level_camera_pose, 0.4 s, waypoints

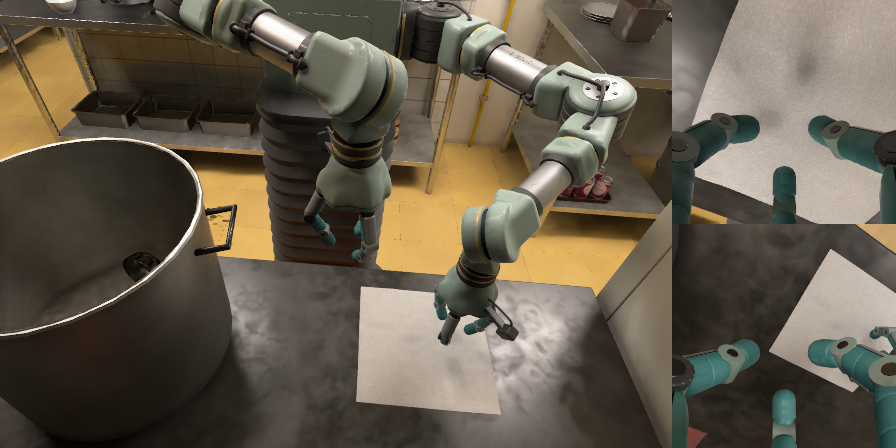R 31 436 417, -1 100 1, 100 1 -9, 40, tips 0 -28 147, 24 14 147, -24 14 147. L 226 643 405, 0 100 0, -57 0 -82, 41, tips 0 28 147, 25 -14 147, -25 -14 147. Camera 693, 2 70 72, 100 -3 0
R508609354499600501600501491040t500500500i500500500m500500500 L557661351500600500443500418041t500500500i500500500m500500500

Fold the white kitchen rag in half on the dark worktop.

R515636352500600500600500491040 L573662347500600500443500418040t500501501
